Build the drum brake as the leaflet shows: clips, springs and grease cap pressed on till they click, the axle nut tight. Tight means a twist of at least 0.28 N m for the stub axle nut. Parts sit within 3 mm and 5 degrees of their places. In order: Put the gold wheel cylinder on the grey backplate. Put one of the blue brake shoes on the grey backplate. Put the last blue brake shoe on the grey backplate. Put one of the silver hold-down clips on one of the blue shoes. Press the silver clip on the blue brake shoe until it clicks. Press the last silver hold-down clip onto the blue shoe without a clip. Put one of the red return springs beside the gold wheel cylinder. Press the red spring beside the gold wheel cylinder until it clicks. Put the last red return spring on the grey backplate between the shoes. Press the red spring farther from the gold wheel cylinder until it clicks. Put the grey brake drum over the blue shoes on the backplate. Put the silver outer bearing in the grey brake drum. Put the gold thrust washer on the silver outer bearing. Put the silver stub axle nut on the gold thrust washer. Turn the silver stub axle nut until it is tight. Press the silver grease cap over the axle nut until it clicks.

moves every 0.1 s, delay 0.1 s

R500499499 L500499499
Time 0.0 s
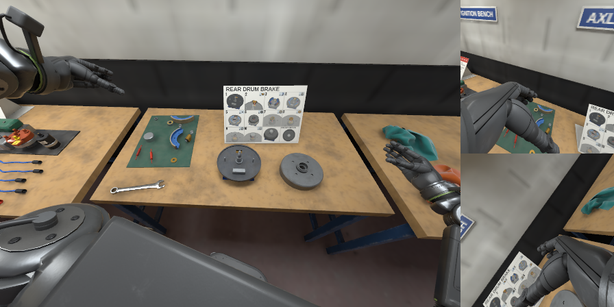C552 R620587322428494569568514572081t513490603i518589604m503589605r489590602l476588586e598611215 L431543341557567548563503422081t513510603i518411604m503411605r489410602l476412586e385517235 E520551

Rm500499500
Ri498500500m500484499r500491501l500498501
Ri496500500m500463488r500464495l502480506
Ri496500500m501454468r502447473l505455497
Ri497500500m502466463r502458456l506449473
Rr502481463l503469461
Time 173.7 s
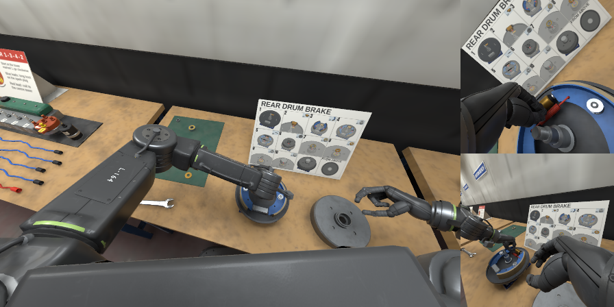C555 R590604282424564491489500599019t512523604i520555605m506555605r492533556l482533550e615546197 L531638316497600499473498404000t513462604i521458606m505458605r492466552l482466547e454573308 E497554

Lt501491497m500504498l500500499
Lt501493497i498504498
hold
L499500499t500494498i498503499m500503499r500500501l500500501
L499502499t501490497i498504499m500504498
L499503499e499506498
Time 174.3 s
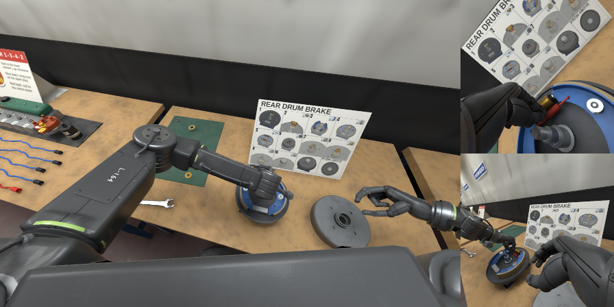C555 R590604282424564491489500599019t512523604i520555605m506555605r492533556l482533550e615546197 L531638316497600499473498404000t512463604i520459605m505459605r492466551l482466546e454573308 E497554

L499505499t501494498i499503499m500502499e499508497
L499506499t502479491i497511495m499508495r500499499l501500499e499509497
L500507499t501484494i498509496m499506497r500499498e500509497
L500509499t501491497i499505498m500503499e500509497
L499510500r499500500e500508497
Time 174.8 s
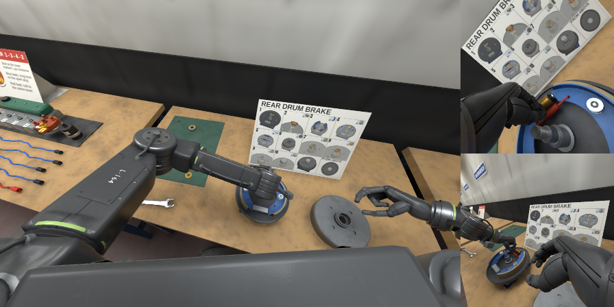C555 R590604282424564491489500599019t512523604i520555605m506555605r492533556l482533550e616546198 L532638316497600499473498404000t512462605i520459605m504460604r492465550l482466546e454575307 E497554

Lr500500501l500500501e500508497
L500511499
hold
hold
hold
L499506499t501492498i499503499m500501500r500501501e501499500
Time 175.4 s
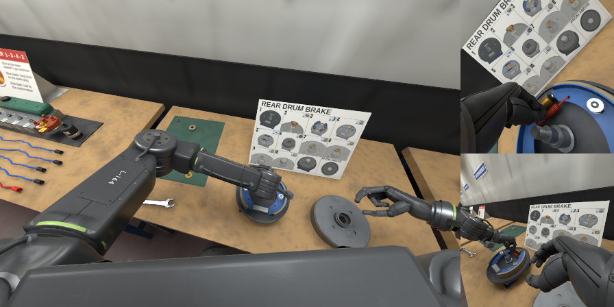C555 R590604282424564491489500599019t512523604i520555605m506555605r492533556l482533550e616546198 L532638317497600500473499404000t512462605i520459605m505460604r492465551l482466547e454576307 E497554

L499501499t501500499i500498500m500496500r500500502l500500501e502493502
L499497499t500508500i501492500m500489501r500501503e502488504
L500494500t500512499i500489500m500488501l500500501e502488504
L499490502i500490500l500500501e500488504
L499487504t500507500i500495500r500500501l500500501
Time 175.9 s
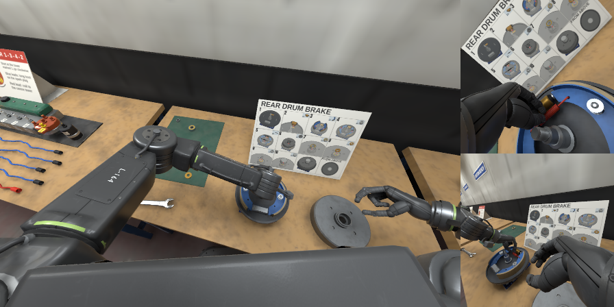C555 R590604282424564491489500599019t512523604i520555605m506555605r492533556l482533550e615546197 L531638316497600499473498404003t512468604i520452605m505451605r492466554l482466548e454573307 E497554

L499489506i500498500l500500501
L500492507l500501502e498500500
L500496506
L499498503
hold
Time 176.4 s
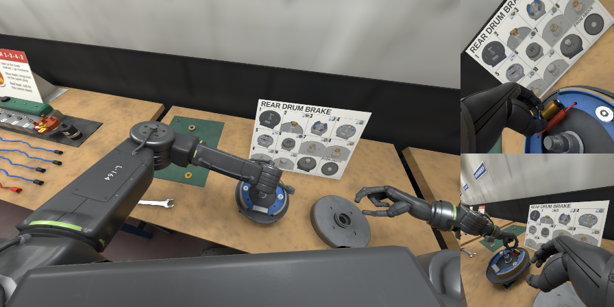C555 R590604282424564491489500599019t512523604i520555605m506555605r492533556l482533550e615546197 L532634318497600499473498404015t512475604i520447605m505447605r492466555l482467550e453571308 E497554

hold
hold
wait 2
L499492499e501490503
L499482499e502481505
L499469499e502466508
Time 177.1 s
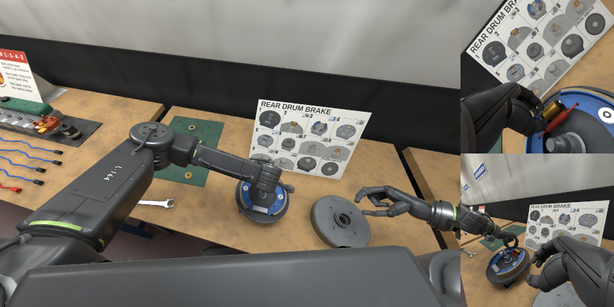C555 R590604282424564491489500599019t512523604i520555605m506555605r492533556l482533550e615546197 L531634319497600499473498404015t512475604i520447605m505447605r492466555l482467550e453571308 E497554

L500460499e503459508
L500456499e503454507
L499456499500500500500e501456505
L499463499e500463503
L499471499e501473502
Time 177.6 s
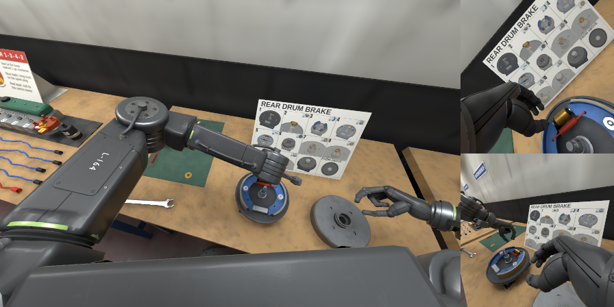C555 R590604282424564491489500599019t512523604i520555605m506555605r492533556l482533550e615546197 L532619319497600499473499404015t512475604i520447605m505447605r492466555l482467550e454556311 E497554

L499482499e501484500
hold
hold
hold
hold
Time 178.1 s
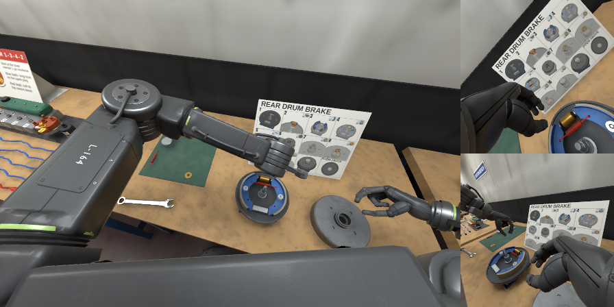C555 R590604282424564491489500599019t512523604i520555605m506555605r492533556l482533550e615546197 L532612319497600499473498404015t512475604i520447605m505447605r492466555l482467550e454548311 E497554

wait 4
L498500499
hold
hold
hold
B499500499
B491499492
B476497481
B461495470
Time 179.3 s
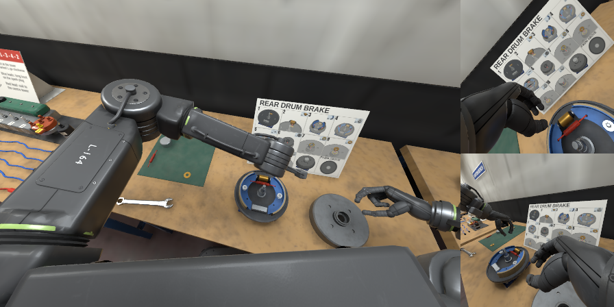C555 R590604281424564491489501599019t512523604i520555605m506555605r492533556l482533550e616545197 L531612318497600498473498404015t512475604i520447605m505447605r492466555l482467550e453548310 E497554

B453494463
L501497493 B453495462
B460496468
B474497479
hold
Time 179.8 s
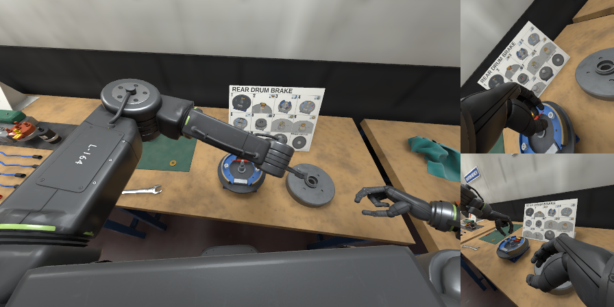C554 R589604283424564492489499599019t512523604i520555605m506555605r492533556l482533550e614546202 L531611320497600500473499404015t512475604i520447605m505447605r492466555l482467550e451549316 E497554

hold
hold
hold
hold
hold
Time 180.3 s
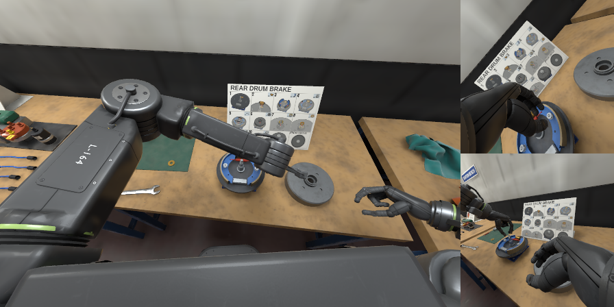C555 R590604282424564491489500599019t512523604i520555605m506555605r492533556l482533550e616545196 L531612318497600499473498404015t512475604i520447605m505447605r492466555l482467550e454548310 E497554

hold
hold
hold
hold
hold
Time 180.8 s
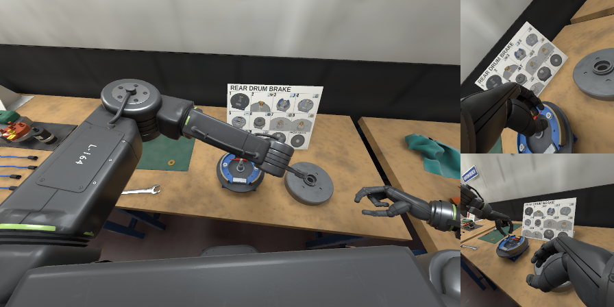C555 R590604282424564491489500599019t512523604i520555605m506555605r492533556l482533550e615546197 L531612319497600499473498404015t512475604i520447605m505447605r492466555l482467550e454549311 E497554

L499499498
L495501505500497500500
L480506525499489500500e489502501
L452515557497475501500e473502502
L412525590495458501500e454505500
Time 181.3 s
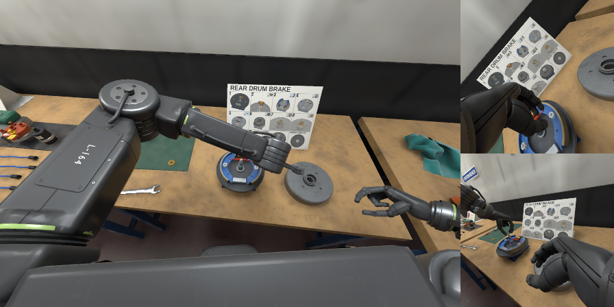C555 R590604282424564491489500599019t512523604i520555605m506555605r492533556l482533550e615546197 L528613323497600498479498402015t512475604i520447605m505447605r492466555l482467550e452549312 E497554

L364533614495441501500e436508496
L313538617496428501500e422511489
L268537601499419502500e415511480
L241532567502417503500e415511472
L238523527505420504500e422509467
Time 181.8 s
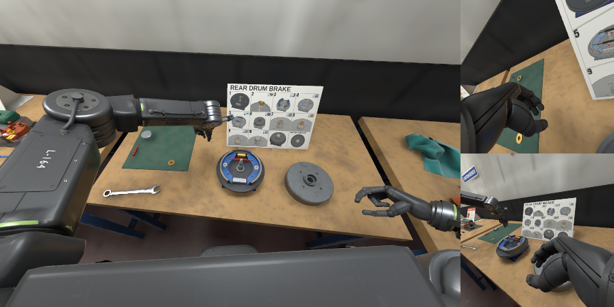C555 R590604282424564491489500599019t512523604i520555605m506555605r492533556l482533550e615545196 L465627366502599490563491423015t512475604i520447605m505447605r492466555l482467550e427552309 E497554

L260513493507430506500e433506463
L305505472507444506500e448506468
L366500470506461506500e466505476
L426498478e481503486
L468498489502490503500e493500494
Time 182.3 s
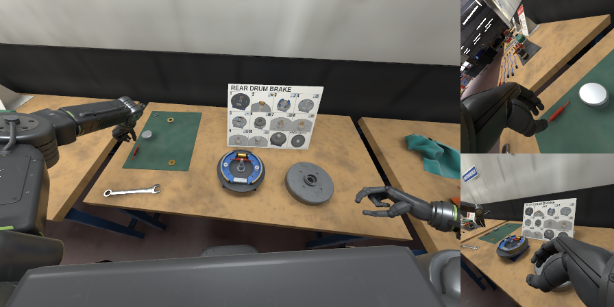C555 R590604282424564491489500599019t512523604i520555605m506555605r492533556l482533550e616546197 L385632366502600499600498494015t512475604i520447605m505447605r492466555l482467550e401555297 E497554

hold
hold
hold
hold
L499511498t500502500i500497500m500497500
L500521499
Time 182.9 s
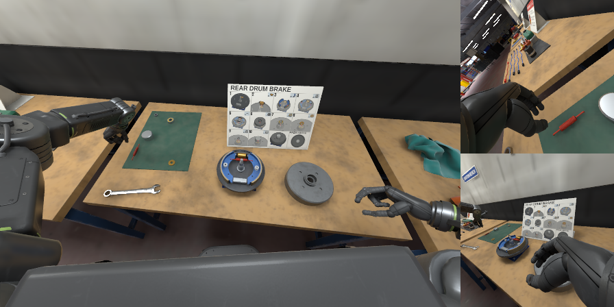C555 R590604282424564491489500599019t512523604i520555605m506555605r492533556l482533550e616546197 L379631364500600500600500499015t512475604i520447605m505447605r492466555l482467550e399555295 E497554

L500528499t500502500i500498500
L500527499
L500519498
hold
hold
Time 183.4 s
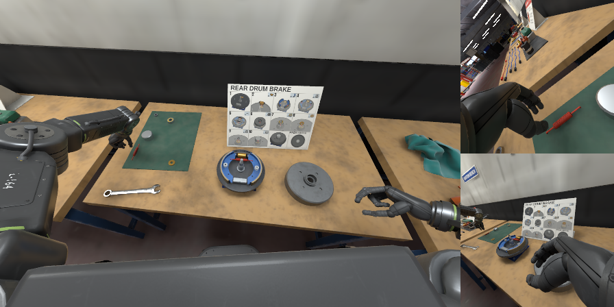C555 R590604282424564491489500599019t512523604i520555605m506555605r492533556l482533550e616546197 L379641364500600500600500499020t512477604i520444605m505444605r492466555l482467550e402561296 E497554

hold
hold
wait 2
L499508500500501501500
L499516500
L500524500
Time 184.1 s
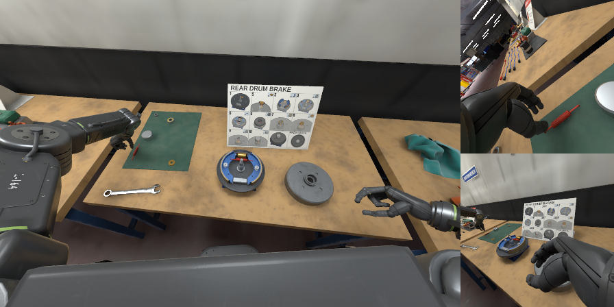C555 R590604282424564491489500599019t512523604i520555605m506555605r492533556l482533550e616546197 L379643364500600500600500499020t512477604i520444605m505444605r492466555l482467550e403562297 E497554

L500527500500502500500
L500525499
L500521499
L500517499
L500514499
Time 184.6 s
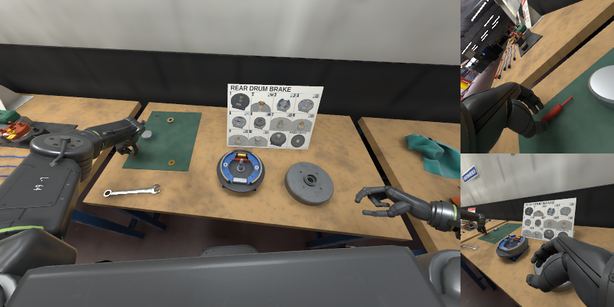C555 R590604282424564491489500599019t512523604i520555605m506555605r492533556l482533550e616546197 L379653364500600499600500497020t512477604i520444605m505444605r492466555l482467550e408570298 E497554

hold
hold
L500502499
hold
hold
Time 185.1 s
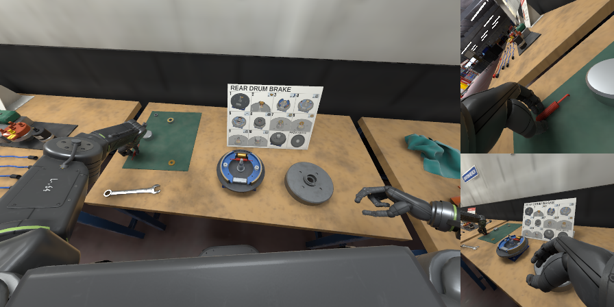C555 R590604282424564491489500599019t512523604i520555605m506555605r492533556l482533550e616546197 L379655364500600500600500497020t512477604i520444605m505444605r492466555l482467550e410573298 E497554

hold
L499501499t501495500i500505500m500505500
L499500499
Lt501495500i500505500m500505500
Lt501494500i500505500m500505500
Lt501494500i500505500m500505500
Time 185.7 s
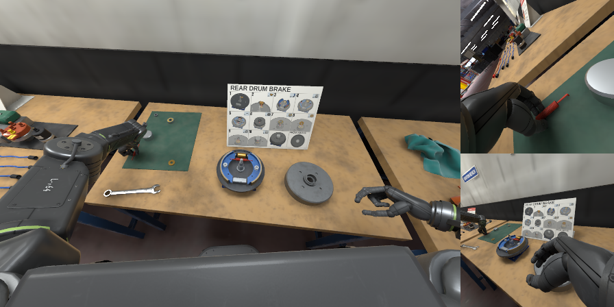C555 R590604282424564491489500599019t512523604i520555605m506555605r492533556l482533550e616546197 L379655365500600500600500497013t512475605i520449605m505449605r492466555l482467550e410573299 E497554

Lt501493500i500505500m500505500
Lt501496499m500501500
Lt501491497i499502499m500502499l501500499
Lt501486495i498504497m500504497r500500498l501500498
Li498504498
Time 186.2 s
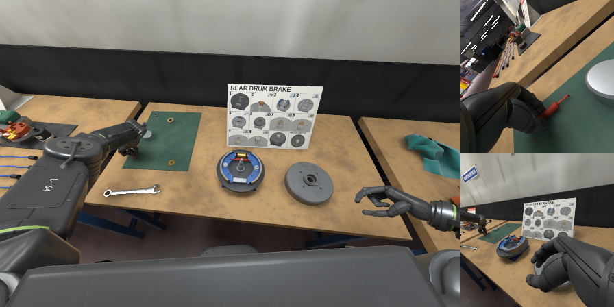C555 R590604282424564491489500599019t512523604i520555605m506555605r492533556l482533550e616546197 L379655365500600500600500497008t512474605i521453606m505453606r492466555l482467550e410573298 E497554

Li499505499m500505498r500500497l500500498
Lt501488497i499506499l500500498
Li499506498r500500498
Lr500500498l501500498
hold
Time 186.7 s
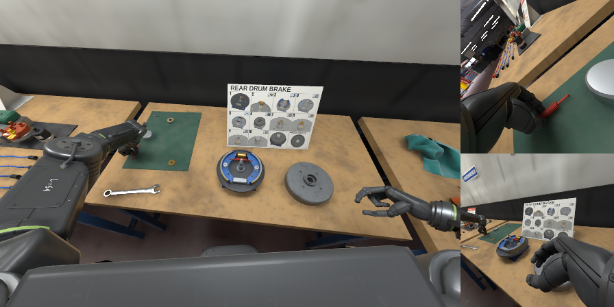C555 R590604282424564491489500599019t512523604i520555605m506555605r492533556l482533550e616546197 L379655365500600500600500497007t512472605i520453606m506453606r492466552l482467547e410573298 E497554

Lr499500498l500500498
L499496498
L499488498
L500479499m499506497r500499498l500499499
L501473499e485475498
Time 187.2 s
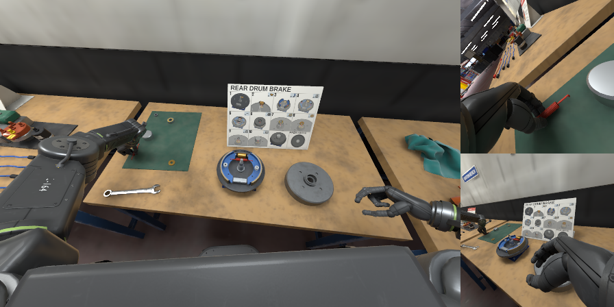C555 R590604282424564491489500599019t512523604i520555605m506555605r492533556l482533550e616546197 L379653364500600500600500497007t512472605i520453606m506452606r491467549l482467545e409572298 E497554

L506470497500501500500
L514468494501503500500
L525464491501506500500r500499499l500499499
L537458488501508500500
L546453486500510500500
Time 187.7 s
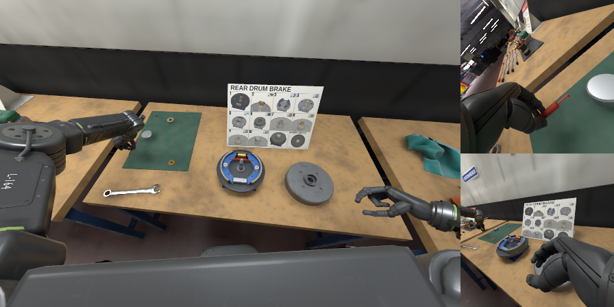C555 R590604282424564491489500599019t512523604i520555605m506555605r492533556l482533550e616546197 L385641363499600501600501493007t512472605i520453606m505453605r492465547l482465543e401560296 E497554

Re500501501 L552450484500511501500e486461491
L554450484500512501500e494456494
L556452483501512500500e502454499
L560459482501516500500e507456501
L564470480501522501500e510465503
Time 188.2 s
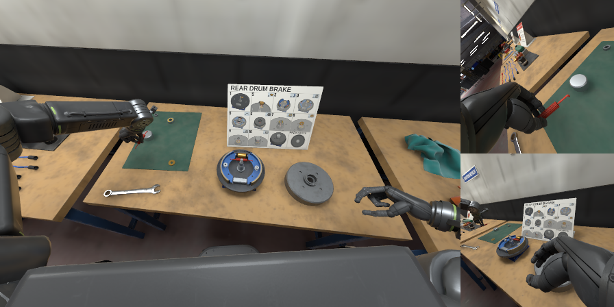C555 R590604282424564491489500599019t512523604i520555605m506555605r492533556l482533550e616546197 L406621357498600503597503477007t512472605i520453606m505453605r492465547l482465543e396544292 E497554

L568481478501528502500e517468507
L571491477501531502500e520475510
L572496477502533502500e522482512
L572498477502533502500e524489514
L573500477502534502500e525493515
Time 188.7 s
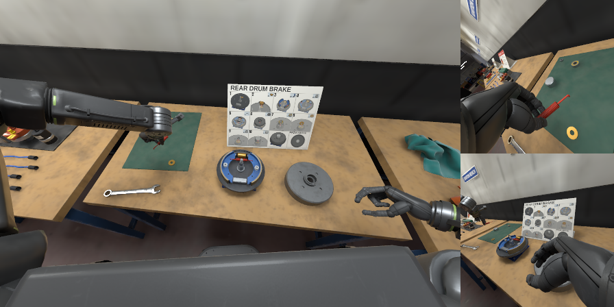C555 R590604282424564491489500599019t512523604i520555605m506555605r492533556l482533550e616546197 L433615349496600507581507442007t512472605i520453606m505453605r492465547l482465543e402531295 E497554

L573500477502534502500e529496517
L573500477502534502500e530496517
L573500477502534501500e533497517
L573500477502534501500e537499517
L573501477502534501500e540500516
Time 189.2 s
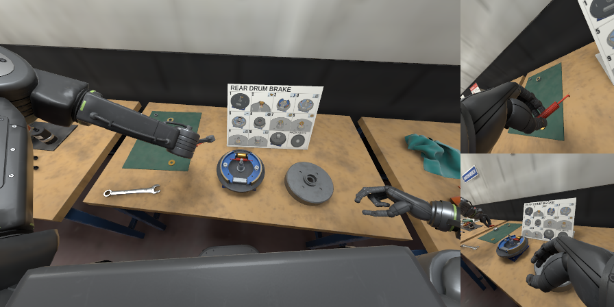C555 R590604282424564491489500599019t512523604i520555605m506555605r492533556l482533550e616546197 L463615340497599512545512412007t512472605i520453606m505453605r492465547l482465543e414529302 E497554

L567503478502532502500e539503515
L559507481502528501500e536506513
L548511484502522501500
L538515487501516500500
L531518489501511500500e522523509
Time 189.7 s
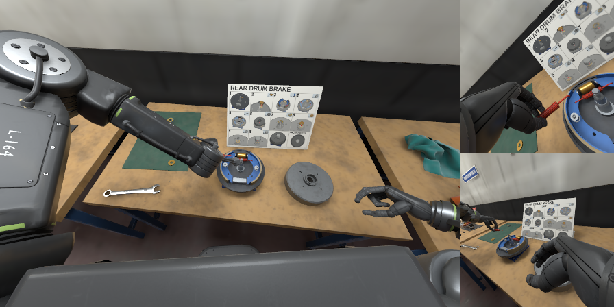C555 R590604282424564491489500599019t512523604i520555605m506555605r492533556l482533550e615546197 L487618332499599515508515401007t512472605i520453606m505453605r492465547l482465543e429530307 E497554

L527520491501508500500
L525522492501506500500
L524523492501506500500
L523524492500506499500
L522525492500506499500
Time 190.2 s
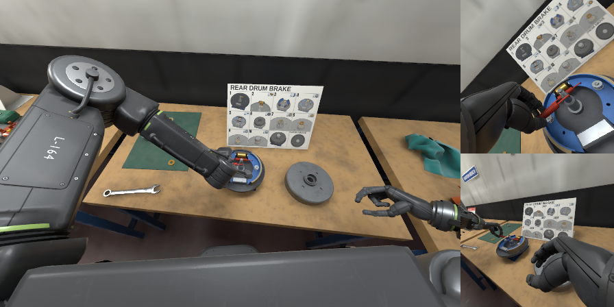C555 R590604282424564491489500599019t512523604i520555605m506555605r492533556l482533550e615546197 L498626329500599516497516401007t512472605i520453606m505453605r492465547l482465543e438539311 E497554

L521524492500506500500e522519503
L520521493501505500500
L515516494501504500500
hold
L503504497
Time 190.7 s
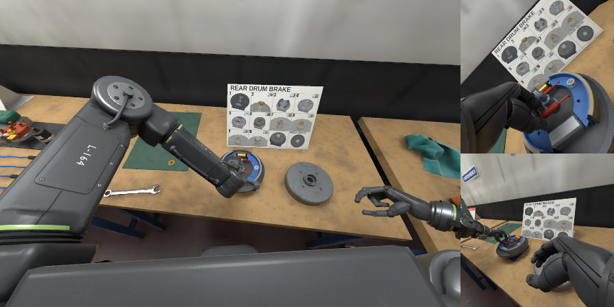C555 R590604282424564491489500599019t512523604i520555605m506555605r492533556l482533550e615546197 L506635327501599516490516402007t512472605i520453606m505453605r492465547l482465543e446548312 E497554

L500501498
hold
hold
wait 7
L500501499497500502500
L501504499495501503500
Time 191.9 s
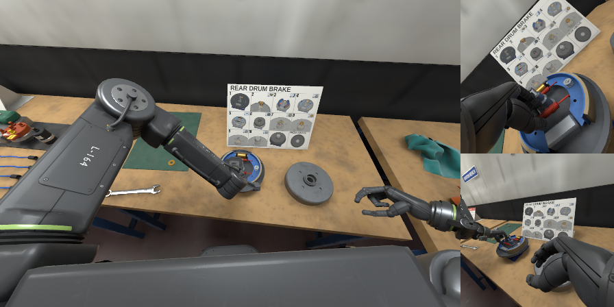C555 R590604282424564491489500599019t512523604i520555605m506555605r492533556l482533550e615546197 L507636326502599517489517402007t512472605i520453606m505453605r492465547l482465543e447549312 E497554

L501505499493501504500
L502505499492501504500e501503500
L501503499e500503500
Le498503500
hold
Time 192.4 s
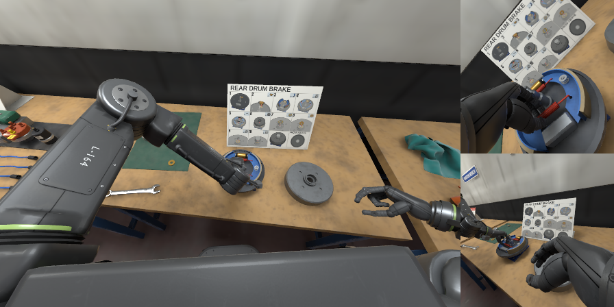C555 R590604282424564491489500599019t512523604i520555605m506555605r492533556l482533550e615546197 L507638326497600508488508401007t512472605i520453606m505453605r492465547l482465543e447549312 E497554

hold
hold
hold
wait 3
L499501499502500500500t500489497i500505498r500499500
L499501498503500500500
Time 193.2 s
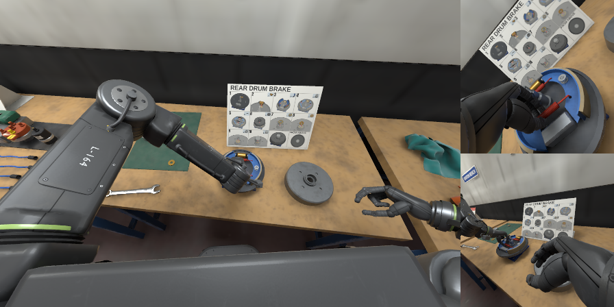C555 R590604282424564491489500599019t512523604i520555605m506555605r492533556l482533550e615546197 L507638326497600507488507401007t512472605i520453606m505453605r492465547l482465543e447549312 E497554

L499502498504500500500
L500502498504500500500
L500503498
L499503498503499500500
L499503498
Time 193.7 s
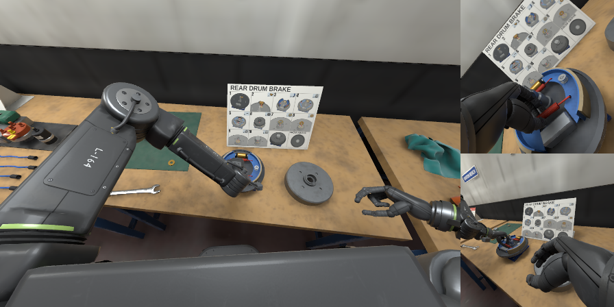C555 R590604282424564491489500599019t512523604i520555605m506555605r492533556l482533550e615546197 L508639326496599512488512401006t511471605i521453605m505452606r492464547l482465543e448551312 E497554

L498503498501499498500t502490497i498504499m500508496
L498503498500500497500
L498503498500500496500
Lt502492498i499507498m499508497
L499501498
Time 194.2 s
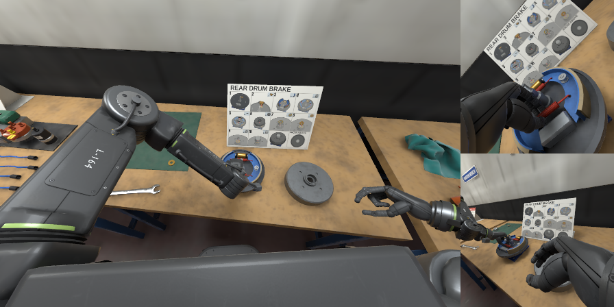C555 R590604282424564491489500599019t512523604i520555605m506555605r492533556l482533550e615546197 L507640326499599513489513401006t512470605i520451606m506451606r492464547l482465543e447552312 E497554

hold
Lm499509495
hold
hold
Lm499508496
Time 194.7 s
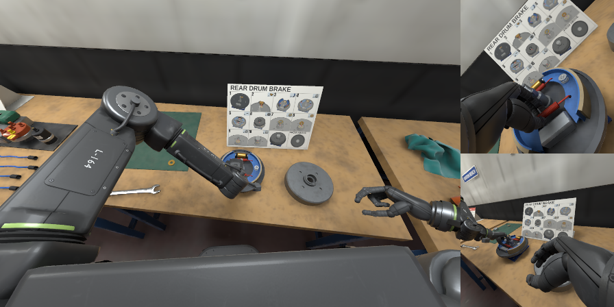C555 R590604282424564491489500599019t512523604i520555605m506555605r492533556l482533550e615546197 L507640326500599513489513401006t512470605i521452606m505451606r492464547l482465543e447552312 E497554

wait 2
L499501499t501496499i499503499m500504498
L500500499t501500500i500501500m501500500
Lt500501500i500499500m500499500
L500499499t500502500i500499500m500499500
L499498499t500503500i500498499m500499499
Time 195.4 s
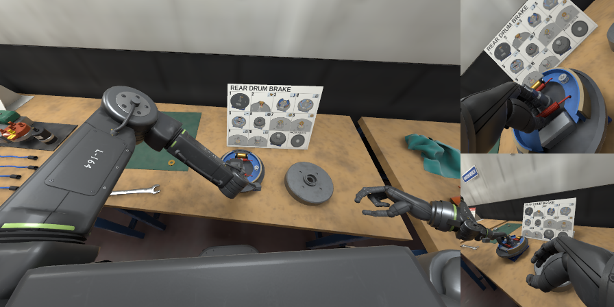C555 R590604282424564491489500599019t512523604i520555605m506555605r492533556l482533550e615546197 L507640326500599513489513401009t511471605i521450607m505449606r492464547l482465543e447553312 E497554

L499496499t500504500i500498499m500498499
L499494498t500506500i500496499m500497499
L499494499t500507501i500495500
L499495499t501507501i500495501m500500501
L499496500t501507501m500501501
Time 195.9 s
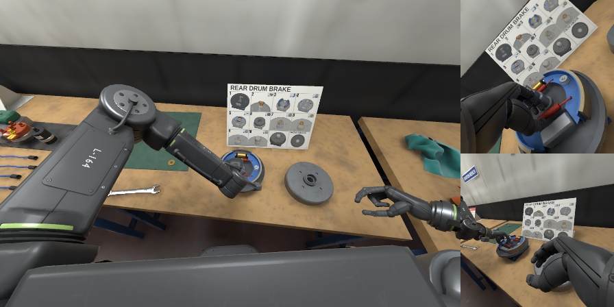C555 R590604282424564491489500599019t512523604i520555605m506555605r492533556l482533550e615546197 L507638326500599513489513401014t512473604i520448605m505446605r492464547l482465543e446552312 E497554

Lm500501500
hold
Lt499500500
Lt499497500
Lt501495499i499502499m500501499r500502508l501502507
Lm500501500
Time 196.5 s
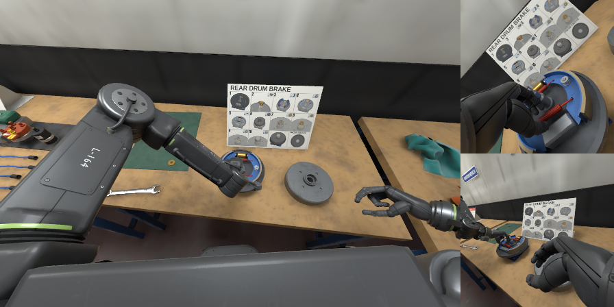C555 R590604282424564491489500599019t512523604i520555605m506555605r492533556l482533550e615546197 L507637326500599513489513401018t512477605i520446606m505447605r492464547l482465543e446551312 E497554

Lt501497500
hold
Lr500500501
Li501499501
L499499499t500496500i501503501m500504500
L499499500t500494499i500501500m500503499
Lt500489497i499505498m500505498r500500498l500500498
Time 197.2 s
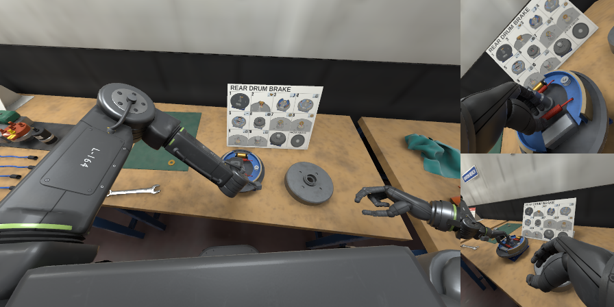C555 R590604282424564491489500599019t512523604i520555605m506555605r492533556l482533550e615546197 L507637326500599513489513401012t513473605i520448606m505449606r492466555l482467550e446551312 E497554

L499499500t501490497i499505498m500505498
Lt500501500i500501500m500500501r500500501l500500501
L499500500t500501500i500501500m500500501r500500501l500500501
L499501500t499506502i500499501m500498501r500500502l500500501
L499502500
